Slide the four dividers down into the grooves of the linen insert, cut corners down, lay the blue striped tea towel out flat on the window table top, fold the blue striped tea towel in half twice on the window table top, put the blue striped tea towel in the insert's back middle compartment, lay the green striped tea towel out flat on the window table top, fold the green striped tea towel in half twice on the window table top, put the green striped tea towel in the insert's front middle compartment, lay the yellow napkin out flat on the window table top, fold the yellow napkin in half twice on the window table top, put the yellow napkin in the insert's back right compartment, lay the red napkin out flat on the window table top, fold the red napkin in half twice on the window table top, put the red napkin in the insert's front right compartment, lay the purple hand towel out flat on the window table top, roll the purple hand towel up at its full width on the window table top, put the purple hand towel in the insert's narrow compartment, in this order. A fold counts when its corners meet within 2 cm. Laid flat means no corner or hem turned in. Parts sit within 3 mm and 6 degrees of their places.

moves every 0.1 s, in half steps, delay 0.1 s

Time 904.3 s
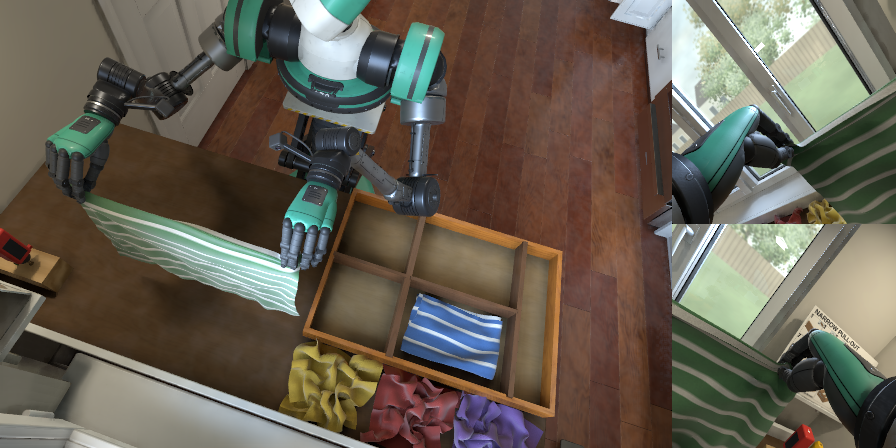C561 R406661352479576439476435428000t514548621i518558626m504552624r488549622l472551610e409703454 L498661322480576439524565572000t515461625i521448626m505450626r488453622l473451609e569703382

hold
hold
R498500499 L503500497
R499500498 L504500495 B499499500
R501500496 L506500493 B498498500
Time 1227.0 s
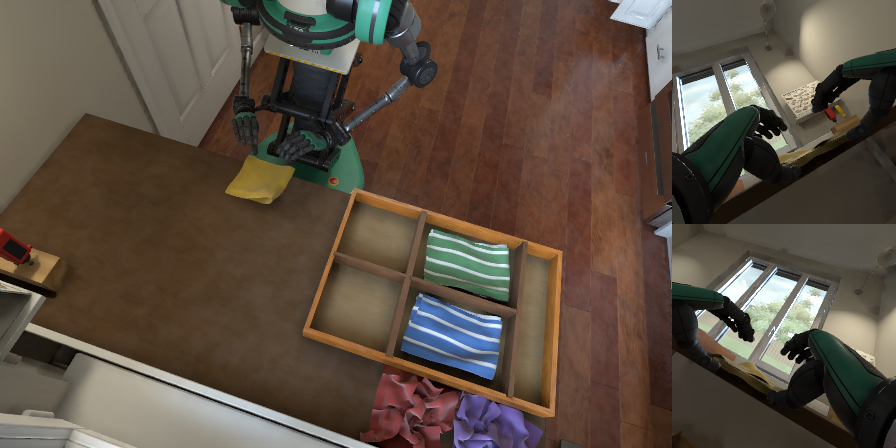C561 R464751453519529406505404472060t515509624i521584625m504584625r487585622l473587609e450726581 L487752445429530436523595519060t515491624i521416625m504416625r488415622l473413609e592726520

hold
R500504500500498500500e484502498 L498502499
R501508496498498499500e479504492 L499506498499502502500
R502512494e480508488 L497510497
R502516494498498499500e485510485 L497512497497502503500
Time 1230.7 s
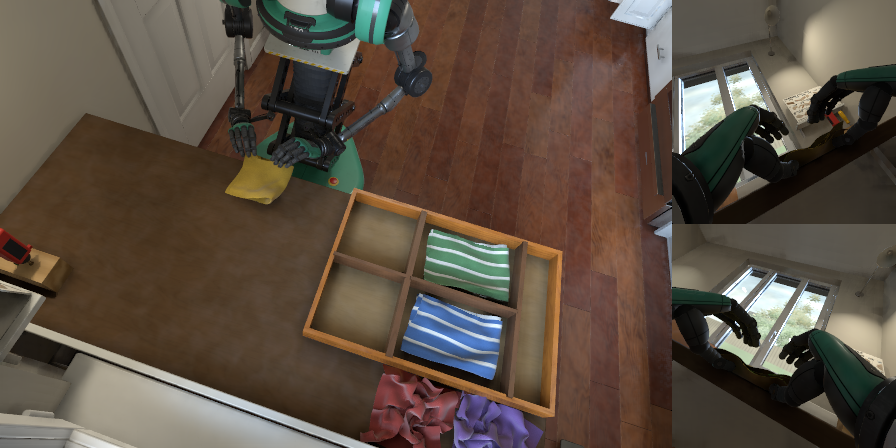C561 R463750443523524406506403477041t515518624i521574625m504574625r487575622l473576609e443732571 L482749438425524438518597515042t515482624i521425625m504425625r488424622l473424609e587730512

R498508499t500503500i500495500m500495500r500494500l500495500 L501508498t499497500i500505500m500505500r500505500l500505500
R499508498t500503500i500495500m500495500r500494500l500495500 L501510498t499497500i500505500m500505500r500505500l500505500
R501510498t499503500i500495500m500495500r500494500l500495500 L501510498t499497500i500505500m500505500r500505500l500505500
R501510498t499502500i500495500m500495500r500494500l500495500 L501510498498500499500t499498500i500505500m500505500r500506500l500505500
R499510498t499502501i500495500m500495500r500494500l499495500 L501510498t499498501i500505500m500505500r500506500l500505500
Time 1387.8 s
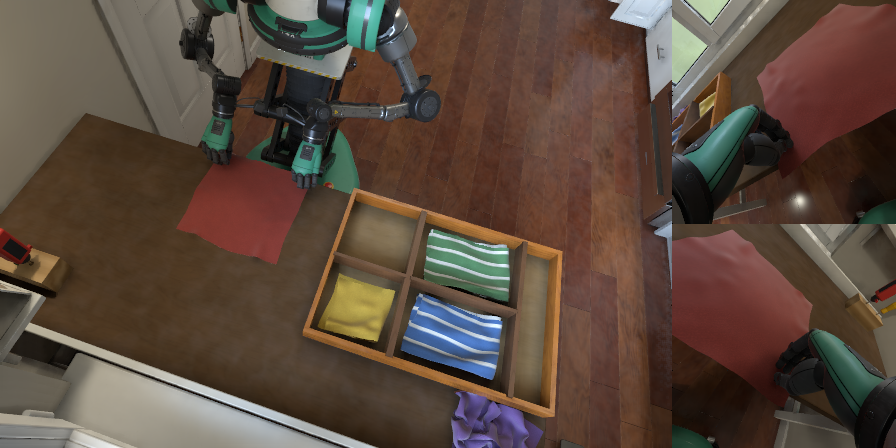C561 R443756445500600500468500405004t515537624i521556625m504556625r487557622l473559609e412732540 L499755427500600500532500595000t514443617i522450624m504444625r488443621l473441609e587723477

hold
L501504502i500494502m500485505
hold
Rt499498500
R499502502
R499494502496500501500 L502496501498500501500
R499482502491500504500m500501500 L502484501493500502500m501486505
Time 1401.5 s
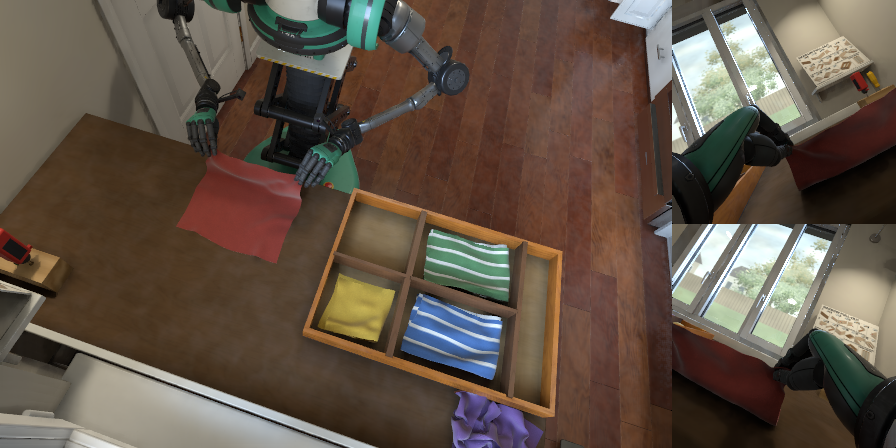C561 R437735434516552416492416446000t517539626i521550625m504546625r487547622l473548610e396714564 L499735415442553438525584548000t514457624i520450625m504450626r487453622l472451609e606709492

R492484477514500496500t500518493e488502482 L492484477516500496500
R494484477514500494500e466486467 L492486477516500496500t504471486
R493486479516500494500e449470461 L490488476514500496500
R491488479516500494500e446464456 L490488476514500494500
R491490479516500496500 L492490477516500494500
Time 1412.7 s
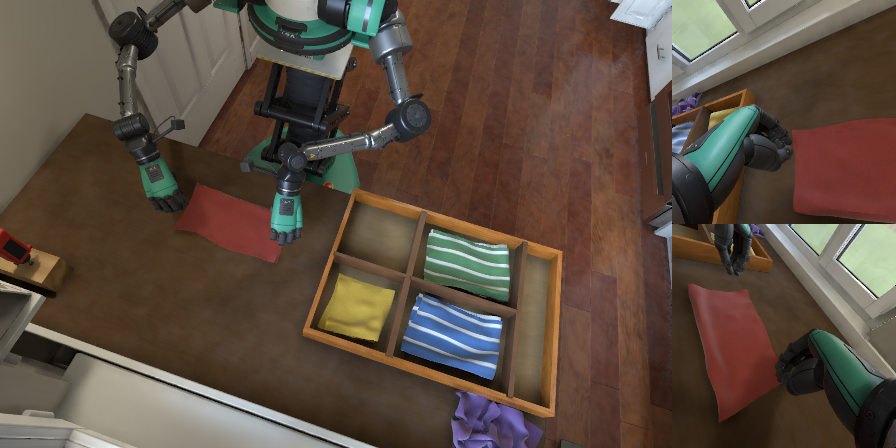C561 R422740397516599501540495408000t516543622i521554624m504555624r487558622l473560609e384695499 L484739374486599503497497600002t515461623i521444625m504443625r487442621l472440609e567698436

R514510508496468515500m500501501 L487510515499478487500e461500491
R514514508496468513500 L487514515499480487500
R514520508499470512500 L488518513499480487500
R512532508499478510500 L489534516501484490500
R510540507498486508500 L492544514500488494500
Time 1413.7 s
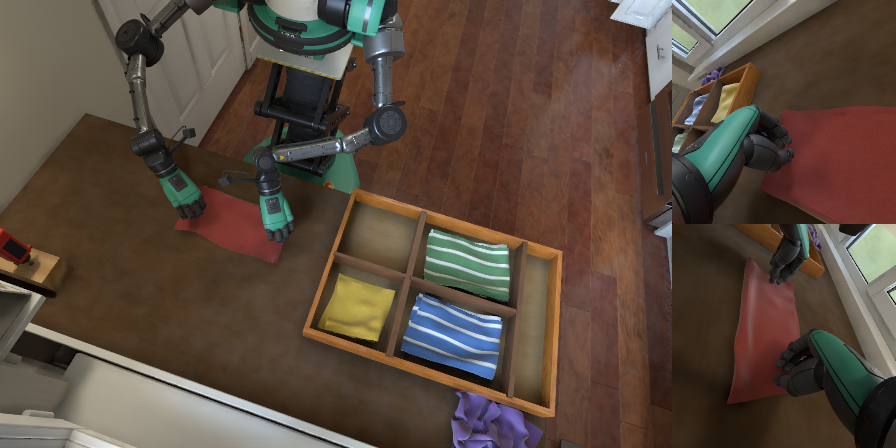C561 R427754401499600500569501428007t515536624i521557625m504558625r487558622l473560609e388698496 L481753381500600500471500596005t515463624i521443625m504443625r487442621l472440609e554704437

hold
L500500500
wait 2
R500500500 L500500500
R500502500 L500502500
hold
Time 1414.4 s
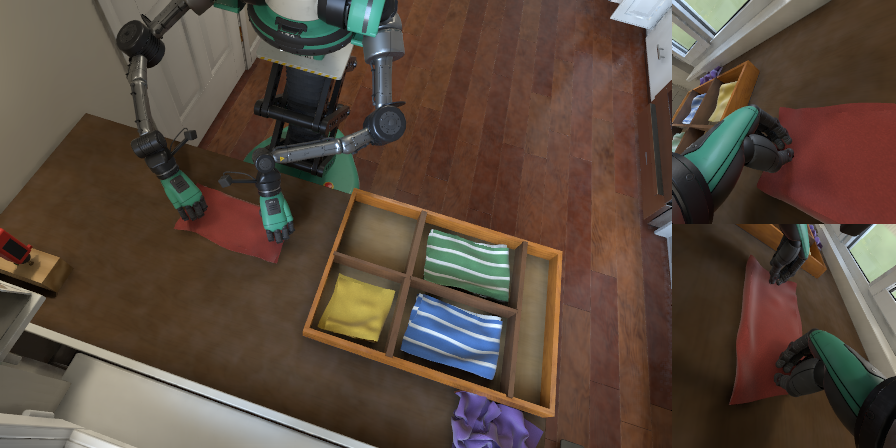C561 R428755401499600500569501428007t515536624i521557625m504558625r487558622l473560609e388698496 L481755381500600500472500596005t515463624i521443625m504443625r487442621l472440609e554704437

R500502500 L500504500
R500504500 Lm500499500
R499504502
R503504505500504500500t501501500 L500504500500504500500
R506504510500508500500 L499504498500508500500i501499501
R508504517500512500500 L497504495500512500500m500499501
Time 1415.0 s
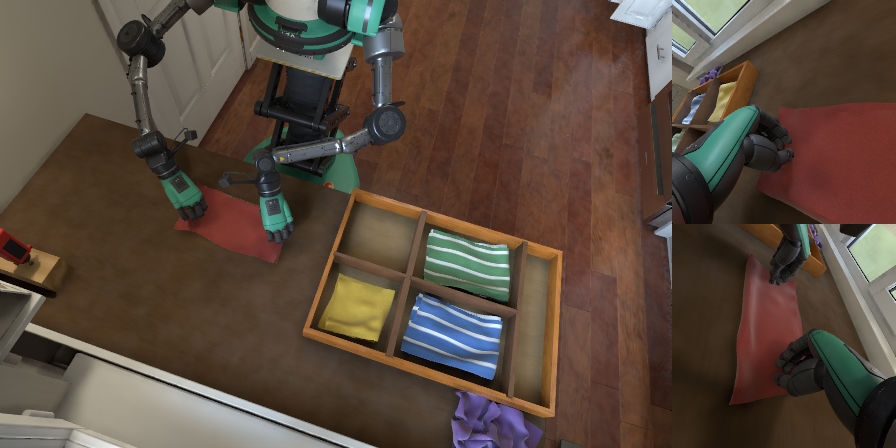C561 R428755401499600500569500427006t514536624i521557625m504557625r487558622l473560609e388698497 L481755381500600500472500596005t515463624i521443625m504443625r487442621l472440609e554704437

R510504522500514500500 L496504493500516500500
R513504527501518498500 L494504490500520500500
R515504529501522498500t501499500 L493504490502522501500m500498501
R516506532502524501500 L493504490502522501500
R518506532502524501500t501498501m499500500 L493504490500522500500i500497501
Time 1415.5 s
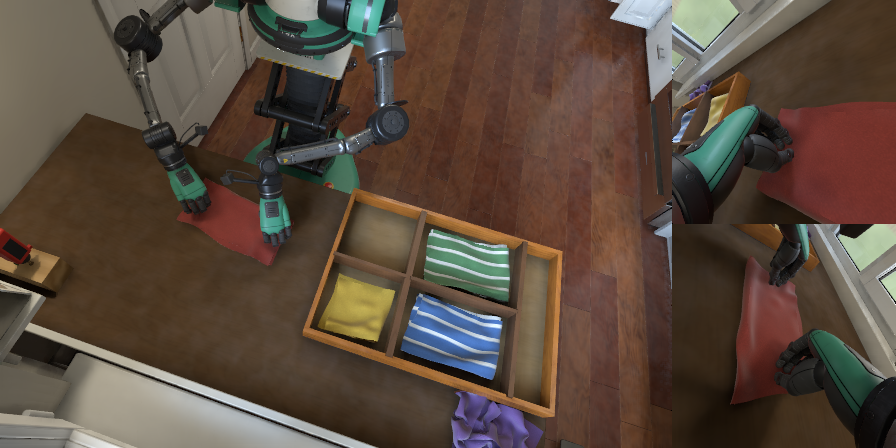C561 R431755407500600500556500417005t515538624i521557625m504557625r487558622l473560609e384699504 L479755379500600500489500599005t515464624i521444625m504443625r487442621l472440609e556703437

R518504530500524500500 L493504490500524500500
R520506531501522498500 L492504491500524500500
R521506529502522499500t501498501 L490504491500524500500i500497501m500498501
R521506529502524501500m501500500 L490504491500524500500
R521506529502524501500t501497501 L488504490500524500500i500497501m500498501
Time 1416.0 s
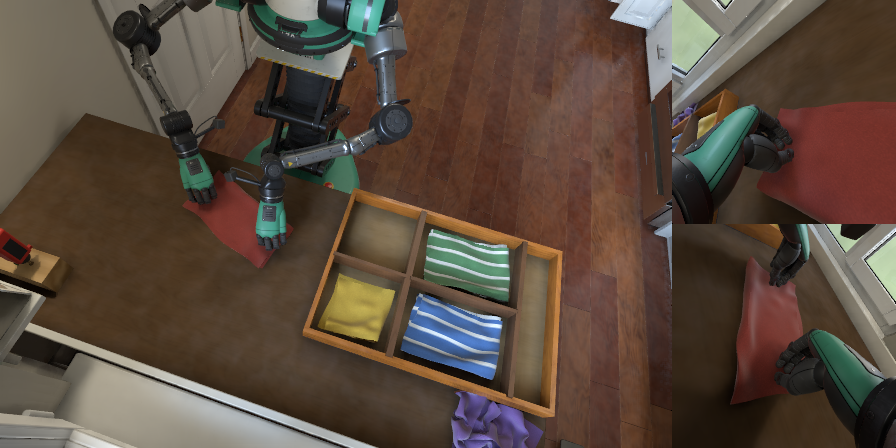C561 R436755414500600500538500407005t515538624i521557625m503557625r487558622l473560609e383700509 L477755377500600500509500600005t515464624i521444625m504443625r487442621l472440609e558702436

R521506529500524500500 L488504492500524500500
R521504527500524500500t502496500 L487504494502524501500i500496501m500498501
R524506526500524500500 L487504494502524501500
R526506524502524499500 L485504496500524500500
R526504524502524499500 L485504496500524500500
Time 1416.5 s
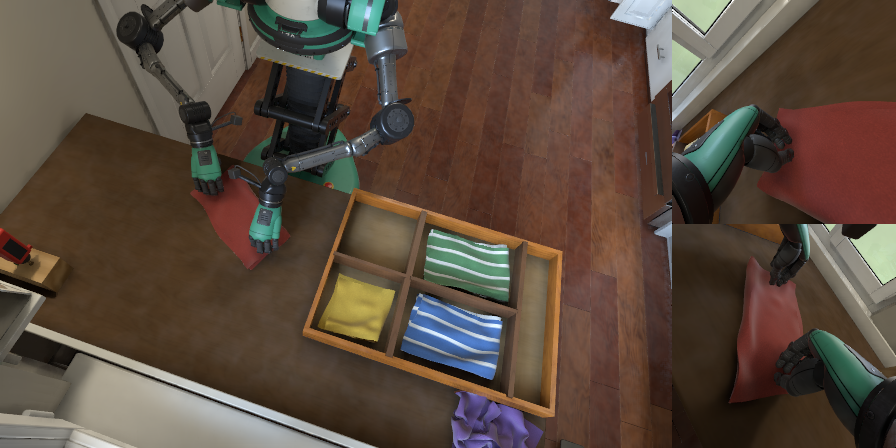C561 R440755420499600499519500402006t515536624i521557625m504557625r487558622l473560609e383703512 L474755375500600500528500596006t515464624i521442626m504442625r487442621l472440609e558701436

R526504524502526501500t501497501 L484504498500524500500
R526504524500526500500t500501500i500499500m500499500r500495500l500496500 L484504499500524500500i501498500
R527504522500524500500t500506498i500497499m500498499r500494500l500494500 L481504501500526500500
R527504522500524500500t501507498i499496499 L481504501502526501500m499499501
R529504521502524501500t501505499 L481504501502526501500i500499501
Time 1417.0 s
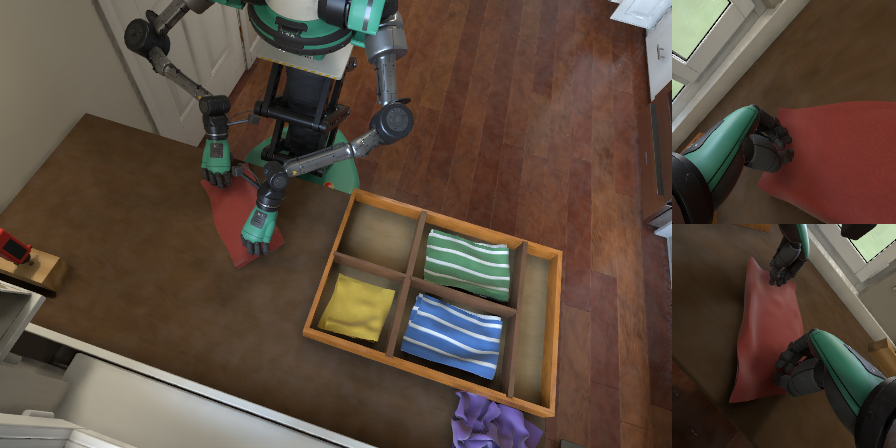C561 R447756426500600500495500400001t515539623i521556625m504556625r487553622l473555609e388709511 L469755375500600500550500587007t515464624i521441625m504442625r487442621l472440609e557700435

R530504519502526501500t500502500i500499500r500499500 L481504503500526500500
R531504517500526500500t499495502i501504501m500502501r500505500l500506500 L480504505500526500500m500498501
R531504517500526500500 L482504505502526501500i500499500
R531504517502526501500i501505502 L481504507502526501500i500499500
R533504516502526501500t500495501r500502500 L479504509500526500500i500499500
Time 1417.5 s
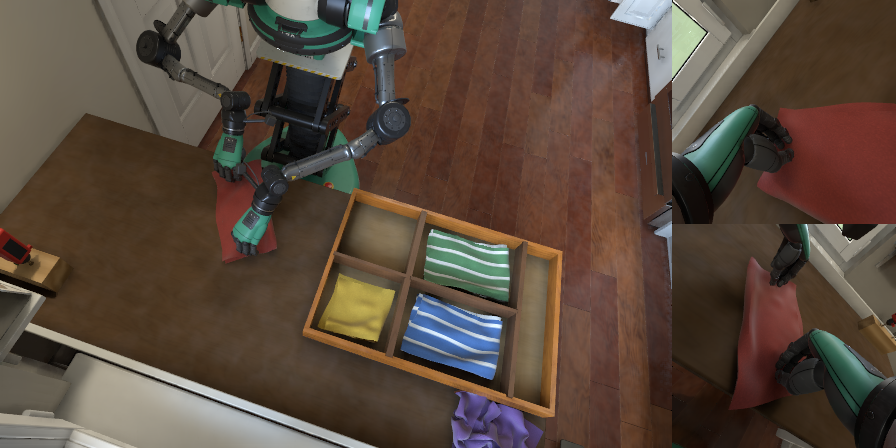C561 R454756430500600499475499403001t515540623i521556625m504556625r487556622l473559609e394715509 L465755375500600500567500575006t515464624i521442626m504443626r487442621l472440609e555699434

R534504514502526501500t500495501i500504501 L477504508500526500500i501500500
R534506514502526501500t500496501 L478504510500526500500i501500500
R532506511502526501500 L478504510500528500500i500500501
R534504512502526501500i500501500 L477504514500528500500i499500500
R535504510502528501500 L477504514502528501500m501498500
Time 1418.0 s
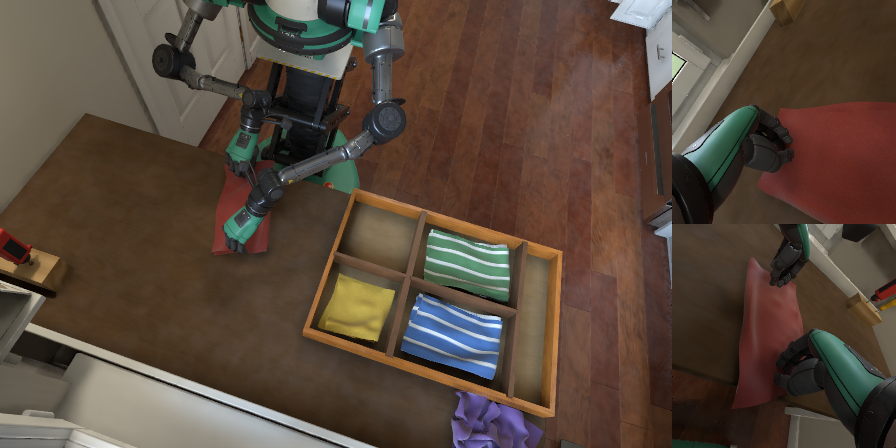C561 R462755433500600500453500412007t515536624i521559626m504557625r487558622l473560609e404721505 L459755378501600499582500557006t515464624i522443626m504443625r487442621l472440609e552698434

R533504507500528500500 L479504515502528501500
R529504506500524500500i500500501 L482504513500524500500
R523504507500518500500i500499500 L486504513500520500500i500498501m500498501
R517504505502514501500 L488504511500514500500
R512504503502510501500 L491504508500510500500i501498501
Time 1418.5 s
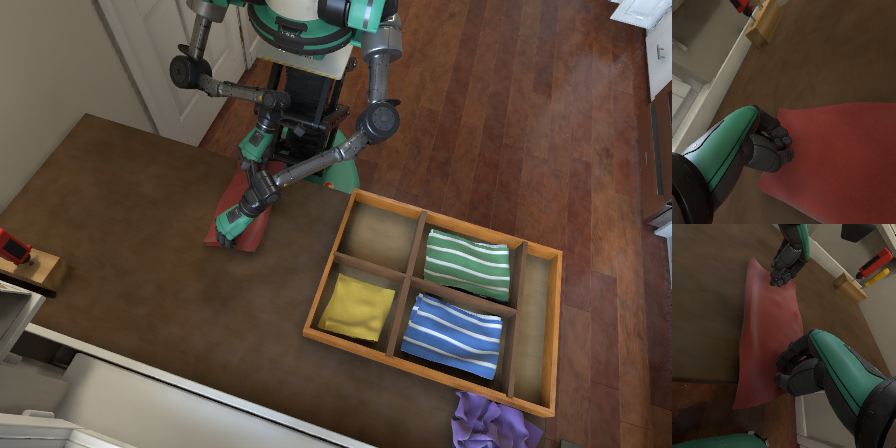C561 R469755435500600500435500424007t515536625i521559626m504557625r487558622l473560609e415725501 L454755381500600499593500538006t515464624i521444625m505442625r487442621l472440609e548698433

R508504502 L495504503
R504504501i500499500 L498504499502502499500i501497500
Rt501498500 L500504500m499499501
Lm499499501
L502504501500500500500i500498501
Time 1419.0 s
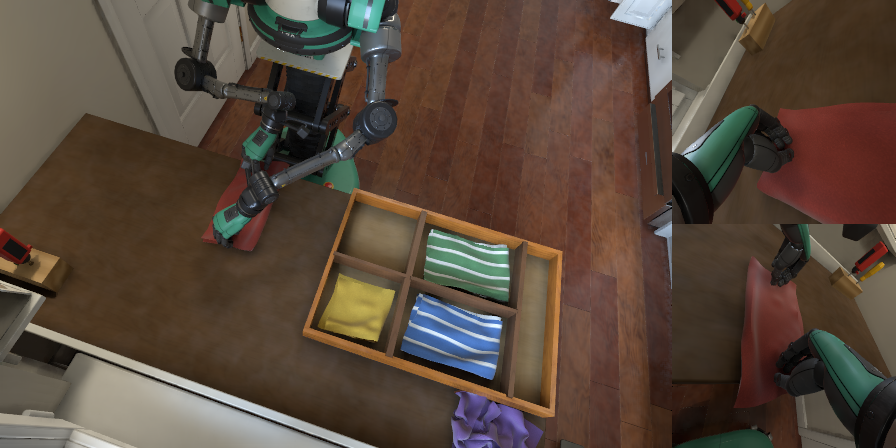C561 R471755436500600500432500427007t515536624i521558626m504557625r487558622l473560609e418726500 L453755382500600500594500533006t515464624i521443625m504442625r487442621l472440609e546698433

Rt501499501
Rt500500501
Lm500499501
hold
R500496500 L500496500
R500484500 L501484498i500499500
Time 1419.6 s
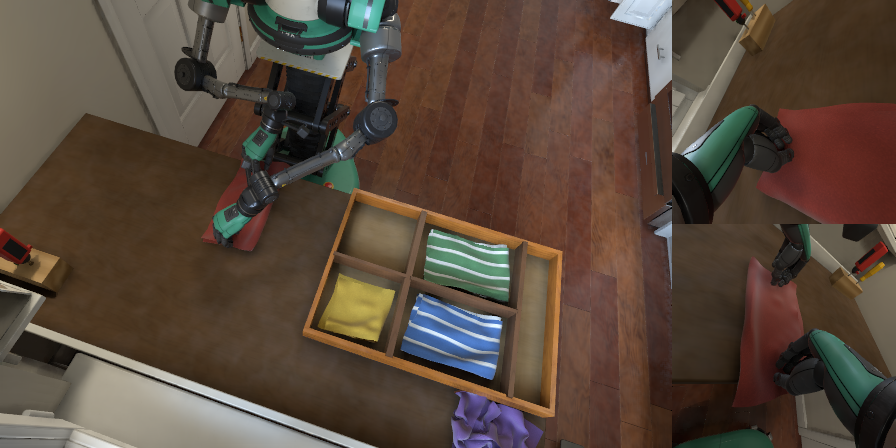C561 R471755436500600500432500427006t515536625i521557626m504557625r487558622l473560609e418726500 L453755382500600500594500533006t515464624i521442625m504442625r487442621l472440609e547698433

R502470499t500500499e529520516 L501472498i499500500
R502464501t500501499e564542545 L501464498i500501500m500501500
R499476504e562540547 L500472500m500501499
R498490501e530518525 Li500501500
hold
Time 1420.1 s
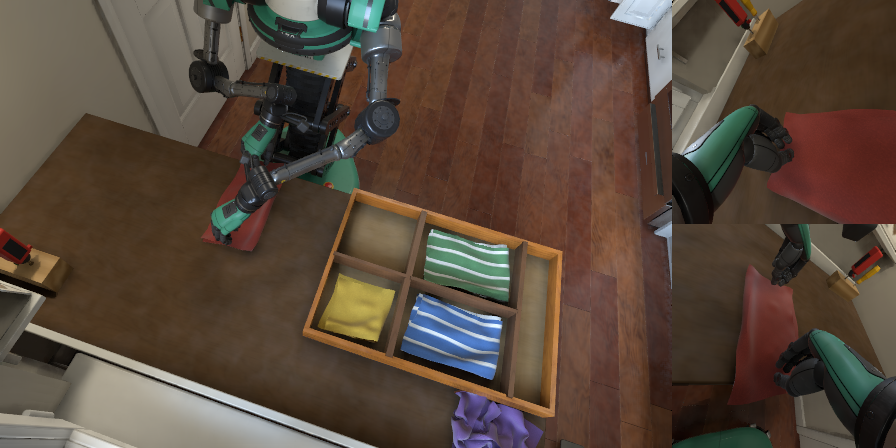C561 R471749436500600501432501427006t515536624i521557626m504557625r487558622l473560609e427732506 L453749382500600500594500533007t515464624i521442626m504442626r487442621l472440609e547696432

hold
R500500500
hold
R499498502t500497500i500504500m500504500r500503500l500503500 L501498502t500504500i500497500m500496500r500496500l500496500
R496498501498498501500t500491500i500509500m500509500r500509500l500508500 L506496510497498503500t500509500i500491500m500491500r500491500l500491500
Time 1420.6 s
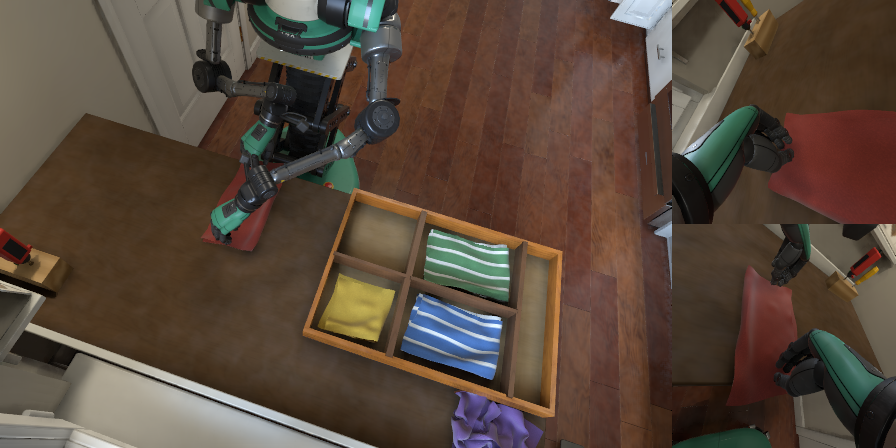C561 R471749436500600500432500427006t515536624i521557626m504557625r487558622l473560609e428732506 L453749382500600500594500533006t515464624i521442626m504443625r487442621l472440609e547696432

R493496502493494502500t500486500i500514500m500512500r500512500l499513500 L512492518495496509500t500514500i500486500m500487500r500488500l500490500
R489494503490488506500t500483500i500516500m500516500r500514500l499515500 L520488526494496515500t500517500i500484500m500484500r500486500l499485500
R484494504488486507500t500482500i500517500m500517500r500516500l500514500 L524484532493494519500t500517500i500483500m500483500r500484500l500485500
R481492503485484508500t500487500i500513500m500514500l501513500 L529482537490492522500t500513500i500488500m500487500r500487500l500485499
R479490502483482510500r500509500 L532482542489492524500r500491500
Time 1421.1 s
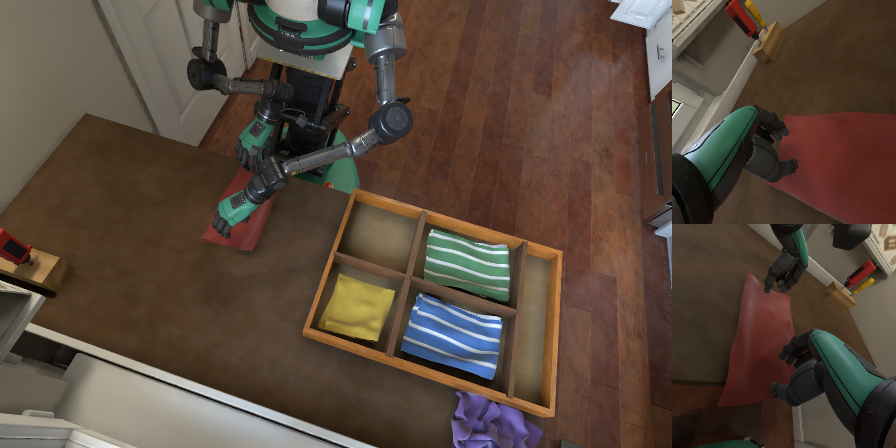C561 R468748436497600494437493423045t515517624i521577626m504577625r487576622l472579609e423732509 L456746386491600495593510536045t515483624i521423626m504423625r487424621l472422610e558699434

R477490502482480512500l500504500 L533480545489492526500
R477492502482480512500 L533480547489492526500
R477494502483482510500 L533482545489490526500
R477494502483482510500 L533484545489490524500
R477492502483480510500 L531482546489492524500
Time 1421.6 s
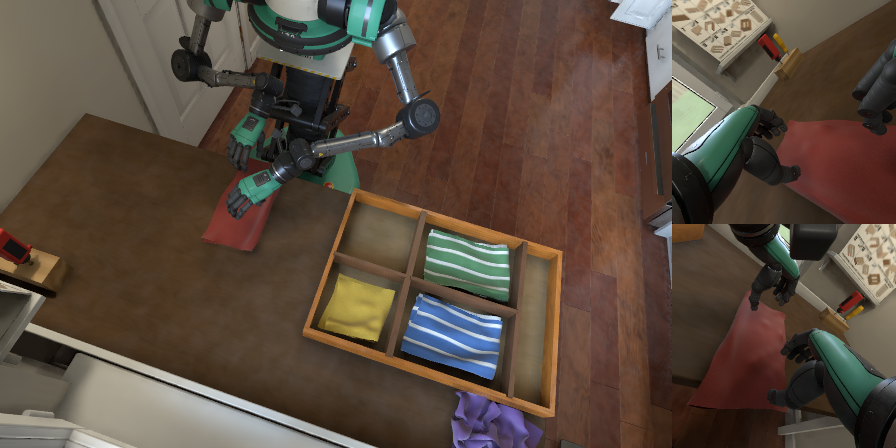C561 R462746435490597478452475416060t515509624i521584626m504584625r487585622l473587609e411729515 L464741397470594483584534541059t515491624i521416626m504416625r487415621l472413609e578703444

R479494502481480509500 L529482546489492526500
R481494503481482507500 L531486546487492525500
R484496504482482505500e451470528 L529490544487492523500
R486494504480480505500e450468529 L525496536488494520500
R486494504478480504500e453468533 L519502528492496514500e520520554
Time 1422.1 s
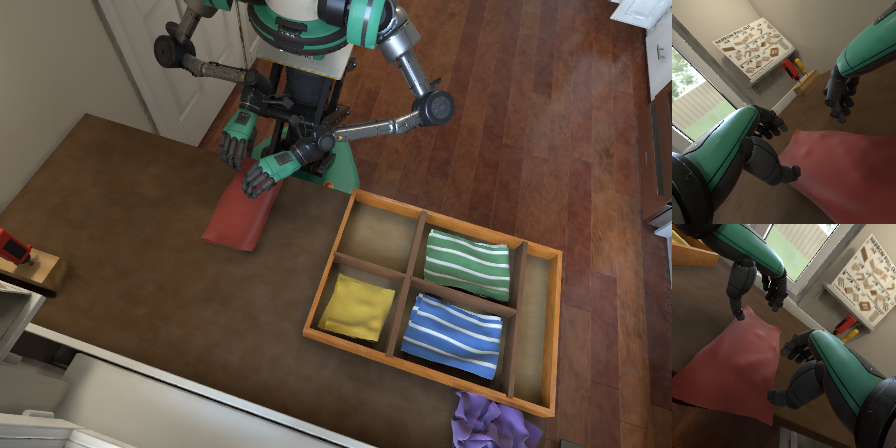C561 R457744435488591460470458414060t515509624i521584626m504584625r487585622l472587609e398723522 L471736409452582470571557542060t515491624i521416626m504416625r487415621l472413609e592710461

R488498505479480502500 L514506523492496512500e514520547
R492498506479480500500 L515504521492496512500e510522553
R494500507479480500500 L515506521492496512500
R496498505479480500500 L514506523492496512500
R495500505479480500500 L514508523490498512500
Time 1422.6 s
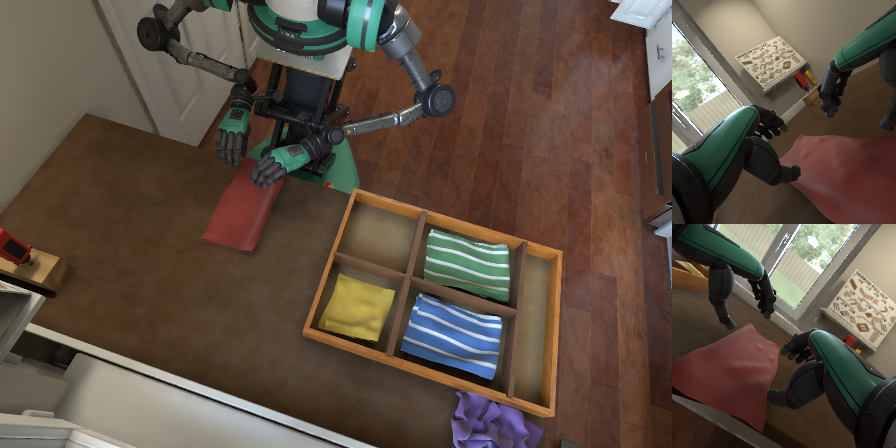C561 R455742436495581442486442420060t515509624i521584626m504584625r487585622l472587609e388715531 L475736415443573463562568539060t515491624i521416626m504416625r487415621l472413609e596716475

R494500507477480500500 L514510523490498512500
R494500507477478500500 L514510523492496512500
R495498505479478500500 L514510523492496512500
R493498504479480500500 L514508523492496512500
R493500504477480500500 L516510523490496512500
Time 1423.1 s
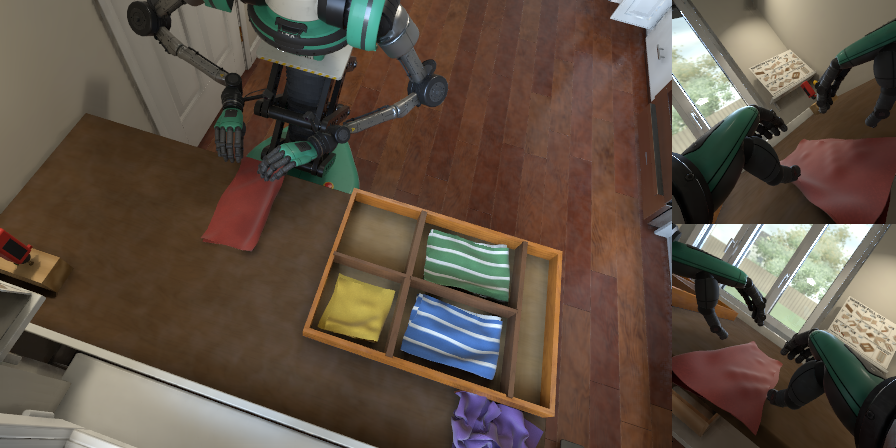C561 R454742437508567426502426433060t515509624i521584626m504584625r487585622l472587609e382706538 L479738421436563455552578535060t515491624i521416626m504416625r487415621l472413609e593723497

R495500505477480500500 L516508523492498512500
R495500505479480500500 L515508521492498512500
R495498503484482499500 L513508518493498510500
R495500503485486500500 L510508515493496509500
R498500501490490499500 L507504512496498507500
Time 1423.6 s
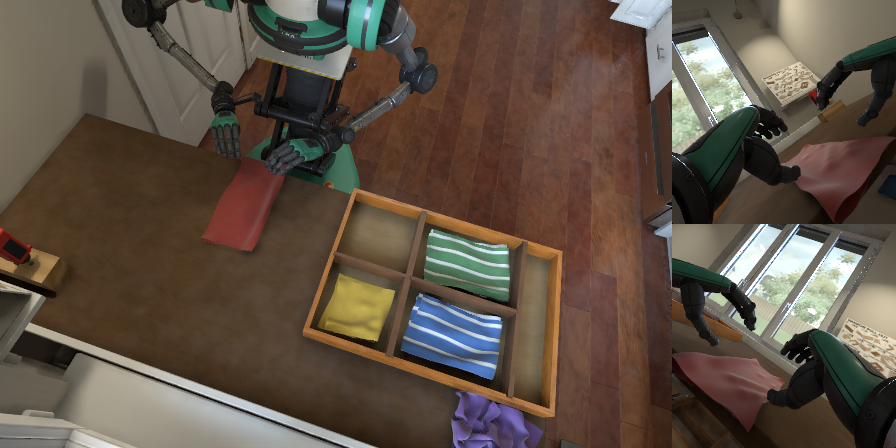C561 R453741438520554419511416447060t515509624i521584626m504584625r487585622l472587609e380703540 L483739426432553450544585531060t515491624i521416626m504416625r487415621l472413609e590725511

R499500502492492500500 L506502508
L503500505499500502500
R500500500
hold
L500500500
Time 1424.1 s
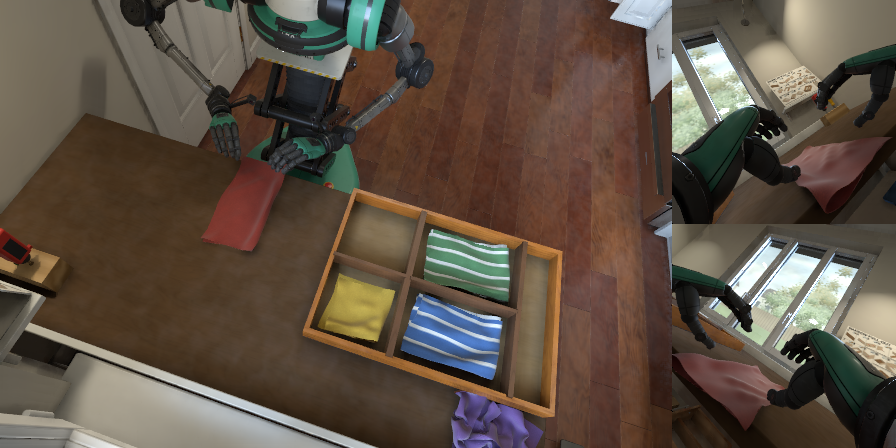C561 R453741438525549417514413453060t515509624i521584626m504584625r487585622l472587609e379702540 L484740428430550448540587529060t515491624i521416626m504416625r487415621l472413609e588725515

B499500500
B491502500
B480504499
B475505499
B482503499
hold
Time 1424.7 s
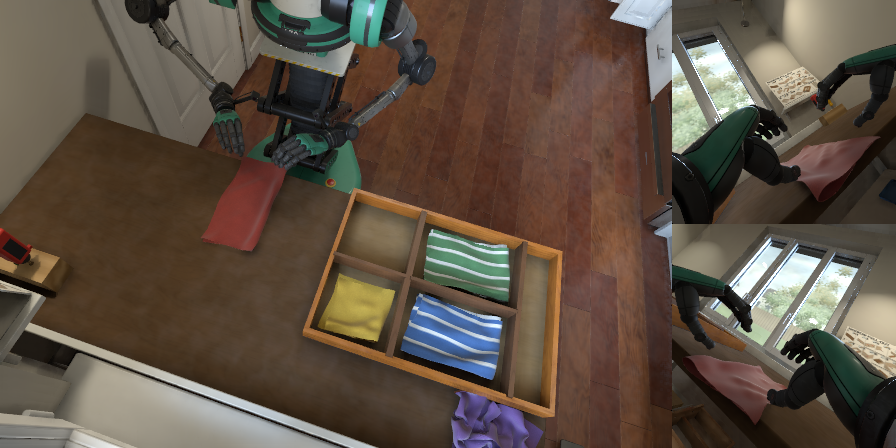C561 R456741444525549417514413453060t515509624i521584626m504584625r487585622l472587609e382702546 L487740434430550449540587529060t515491624i521416626m504416625r487415621l472413609e591725521

hold
hold
hold
hold
hold
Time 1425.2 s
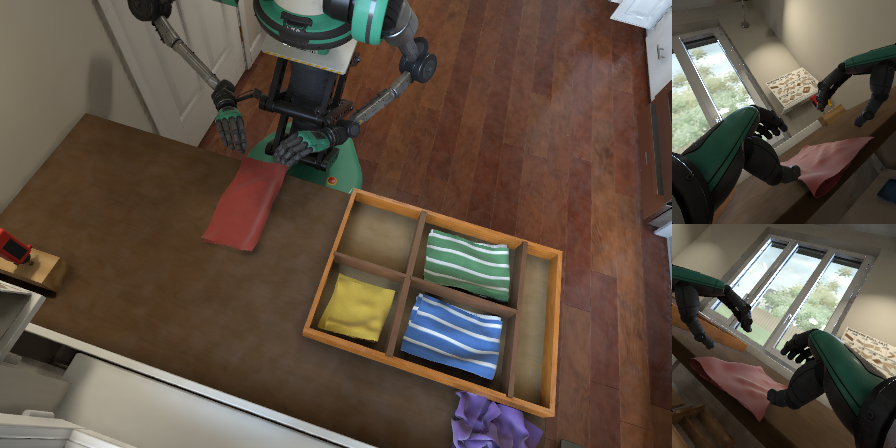C561 R456741445525549417514413453060t515509624i521584626m504584625r487585622l472587609e383702548 L487740435430550449540587529060t515491624i521416626m504416625r487415621l472413609e592725522

hold
hold
hold
hold
R502506509496500499500 L504504509497500503500
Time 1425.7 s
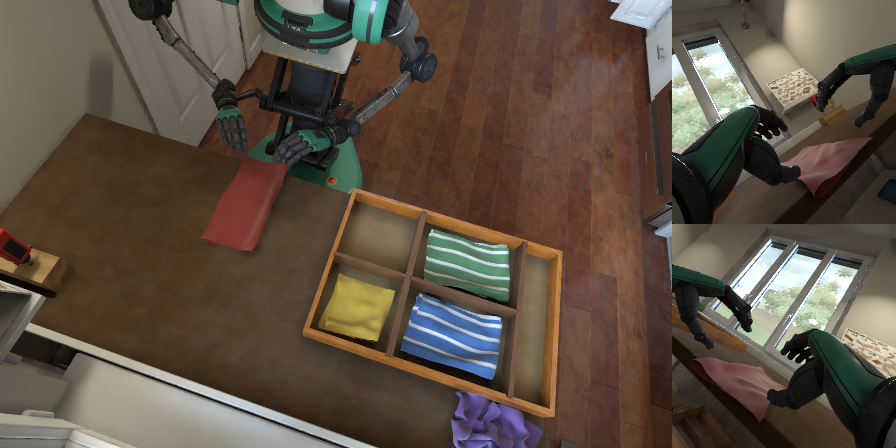C561 R457741445524549417514413453060t515509624i521584626m504584625r487585622l472587609e383702548 L487740435430550449540587529060t515491624i521416626m504416625r487415621l472413609e592725523

R501512519492500498500 L505512520494500507500
R503518532488500497500 L508520531493500510500
R507522540485500496500 L511524536490500514500
R509528540483500495500 L511528536489500516500
R507532533483500495500 L507534533489498516500
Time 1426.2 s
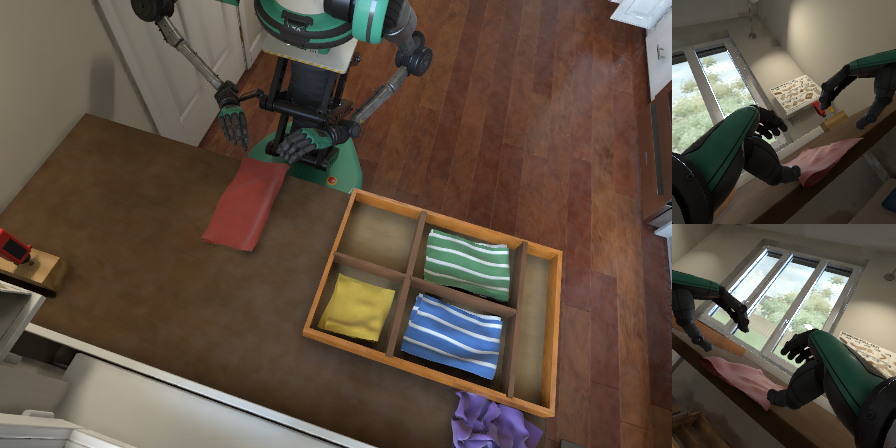C561 R458745452526541412512409461060t515509624i521584626m504584625r487585622l472587609e385705549 L489744442426540446533592523060t515491624i521416626m504416625r487415621l472413609e586725533

R506538523483500495500 L504540524490500514500
R507544512483500493500 L498546516490500514500
R505546504483500493500 L494548507490500514500
R505546497485500496500 L494548500490500512500
R503538497488500497500 L496538499493500509500
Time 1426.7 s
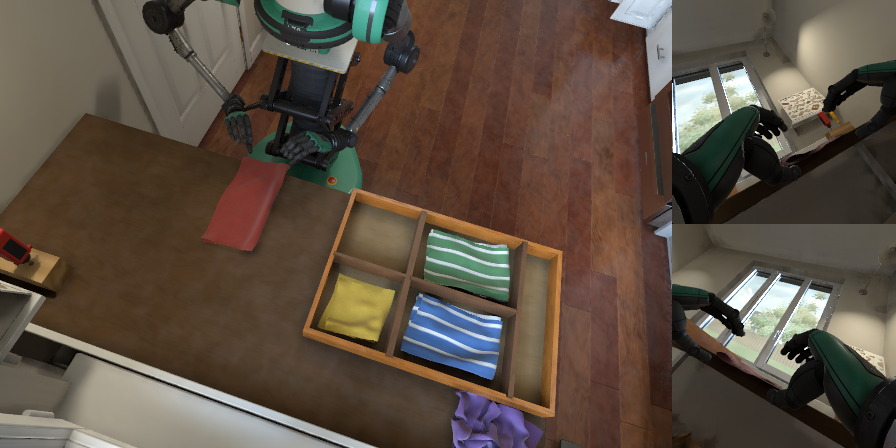C561 R459753456527526407507404475060t515509624i521584626m504584625r487585622l472587609e391713547 L489753447423527442522596515060t515491624i521416626m504416625r487415621l472413609e578728535

R501526496492500498500 L498526499496500507500
R501512498 L498512499
hold
L500500500
hold
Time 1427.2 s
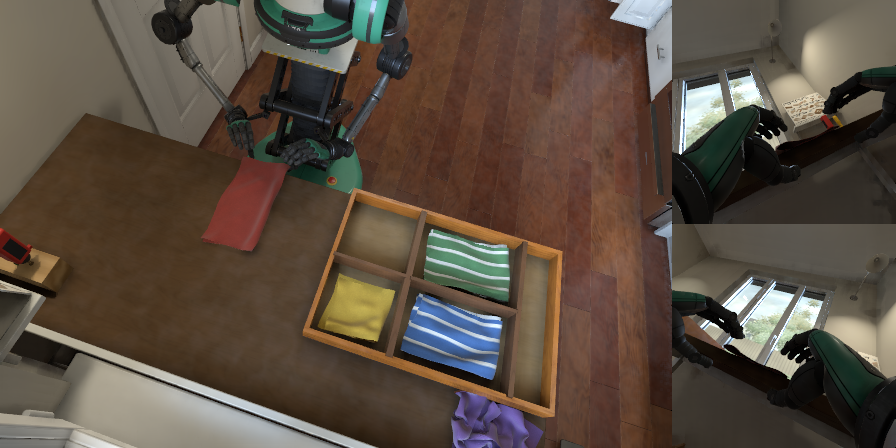C561 R460759455528520406505402481060t515509624i521584626m504584625r487585622l472587609e395718545 L489759446422520441516598512060t515491624i521416626m504416625r487415621l472413609e574731532

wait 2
R499500498 L499498498
R499498496 L495496495
R500496492 L492494491
R501496490 L489494488
R499496489 L487492486e505506481
